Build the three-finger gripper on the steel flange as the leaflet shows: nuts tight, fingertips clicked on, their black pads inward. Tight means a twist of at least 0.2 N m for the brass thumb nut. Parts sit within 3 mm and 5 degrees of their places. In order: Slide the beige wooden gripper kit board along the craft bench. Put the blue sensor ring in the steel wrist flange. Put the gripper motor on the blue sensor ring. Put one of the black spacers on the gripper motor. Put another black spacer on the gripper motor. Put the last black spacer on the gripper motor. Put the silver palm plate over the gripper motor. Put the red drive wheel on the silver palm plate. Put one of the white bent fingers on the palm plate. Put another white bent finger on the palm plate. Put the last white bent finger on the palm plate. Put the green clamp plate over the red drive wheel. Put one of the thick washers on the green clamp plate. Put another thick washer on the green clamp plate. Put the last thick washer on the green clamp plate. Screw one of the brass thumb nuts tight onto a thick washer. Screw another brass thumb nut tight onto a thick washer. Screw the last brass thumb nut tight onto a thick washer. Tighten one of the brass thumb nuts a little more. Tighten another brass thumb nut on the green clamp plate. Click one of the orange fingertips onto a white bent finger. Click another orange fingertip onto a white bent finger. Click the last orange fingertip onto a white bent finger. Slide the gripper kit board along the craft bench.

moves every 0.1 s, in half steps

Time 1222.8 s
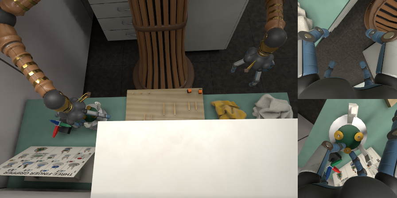C570 R383746317500600500495500400023t500479679i646500658m500522679r354500657e329643400 L613752380500600500400500502150t500585679i585500679m500416679r416500679e631688483

Rt500506496i494500505m500490494r504500504
Rt500510494i493500506m500484491r507500506
R500498502500528500500i492500506r508500506
R500498502500568500500i492500506r508500506e501516504
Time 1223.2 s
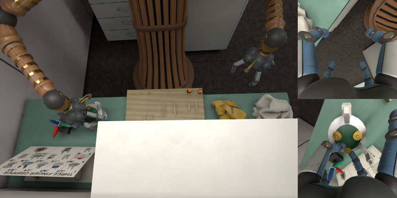C570 R383746317500600500478500402020t500480678i638500664m501520678r362500664e329644401 L613753380500600500400500502150t500585679i585500679m500416679r416500679e631688483

R502498502500590500500i492500506m500486493r508500506
R502496502500596500500i492500505r508500505e503528508
R502498502500596500500t500510495i492500505m498487493r508500505
R500498502500596500500i492500505m497486493r508500505e505532511
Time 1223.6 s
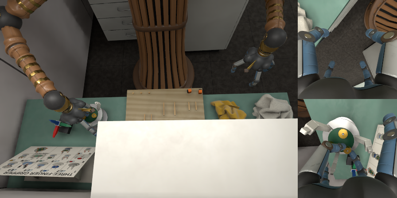C570 R383746317500600501424500435019t500481678i629500670m502519678r371500670e330650403 L613752380500600500400500502150t500585679i585500679m500416679r416500679e631688483

R500496502498598500500i492500505r508500505
R500498502500598502500i491500505r509500505e507534511
R500498502500598502500i494500503r508500504
R500498502500596500500m497487493e509534509
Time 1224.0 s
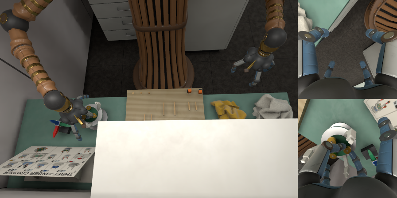C570 R383746317500600500401500514019t500480678i619500676m502519678r382500676e331658406 L613752380500600500400500502150t500585679i585500679m500416679r416500679e631688483

R500498502498580500500t500504498i501500500m498494497r499500500
R500498502500554502500t500499500i503500499m501500500r496500498
R500498502500504500500m501501500
R502498502500444500500t500499500m500502500e493474489
